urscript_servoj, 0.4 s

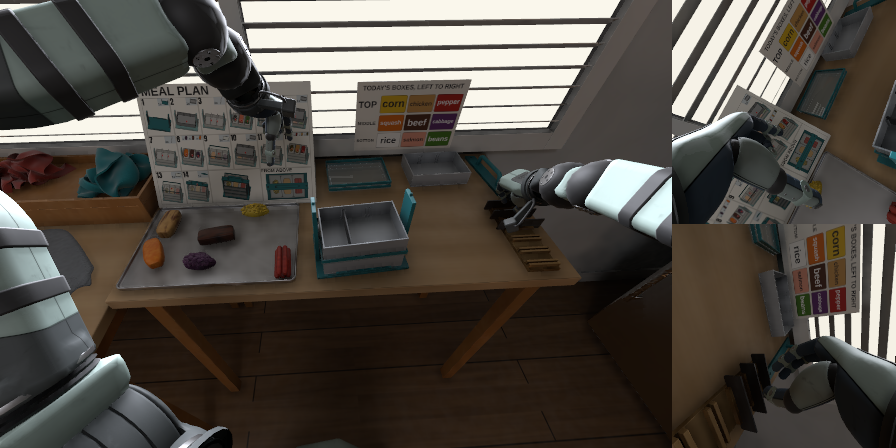R joints 131 8 19 76 12 -5 -53, 703 -171 99, 35 -33 -88, 80 59 10, 19, tips 12 24 104, 20 55 105, 6 55 105, -8 34 55. L joints 156 38 41 93 62 -19 -37, 540 298 231, -1 1 -100, -100 -10 1, 56, tips 12 8 104, 12 -86 105, 5 -37 62, -8 -34 55. Torso joints 640. Base. Head 21 46. Camera 130 30 515, 65 25 -72, 35 -94 0
servoj([2.2808, 0.1319, 0.3297, 1.3265, 0.2125, -0.0854, -0.9317]) # right
rq_move(195) # right
set_thumb([0.012, 0.024, 0.104]) # right
set_index([0.020, 0.055, 0.105]) # right
set_middle([0.006, 0.055, 0.105]) # right
set_ring([-0.008, 0.034, 0.055]) # right
servoj([2.7255, 0.6708, 0.7069, 1.6177, 1.0809, -0.3310, -0.6385]) # left
rq_move(77) # left
set_thumb([0.012, 0.008, 0.104]) # left
set_index([0.012, -0.086, 0.105]) # left
set_middle([0.005, -0.037, 0.062]) # left
set_ring([-0.008, -0.034, 0.055]) # left
set_torso([0.640])
set_base([0.000, 0.000, 0.0000])
set_head([0.3619, 0.7993])

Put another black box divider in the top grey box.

servoj([2.1508, 0.1176, 0.3286, 1.1737, 0.3166, -0.0753, -0.8693]) # right
set_thumb([0.013, 0.024, 0.104]) # right
set_index([0.020, 0.056, 0.105]) # right
set_ring([-0.008, 0.034, 0.056]) # right
servoj([2.7267, 0.6738, 0.7068, 1.6226, 1.0807, -0.3284, -0.6368]) # left
rq_move(78) # left
set_thumb([0.012, 0.007, 0.104]) # left
set_index([0.012, -0.086, 0.104]) # left
set_torso([0.641])
set_base([0.000, 0.000, -0.0004])
set_head([0.3604, 0.7998])
